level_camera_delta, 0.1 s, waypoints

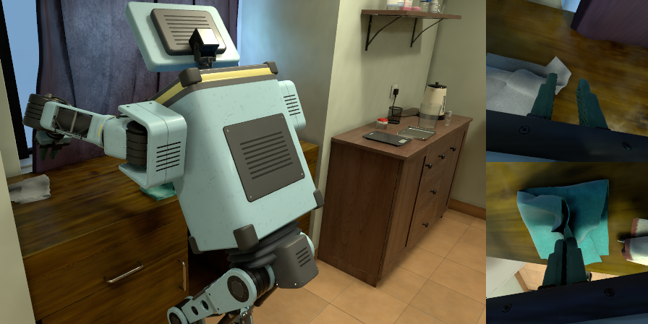R -267 585 1340, -30 90 -32, 61 44 66, 3. L -737 527 1375, -48 84 26, 63 12 77, 26. Base. Camera 1399, 1 36 93, 100 -4 0

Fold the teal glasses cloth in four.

R504504504499500502501 L500500499500500500500 B500501500
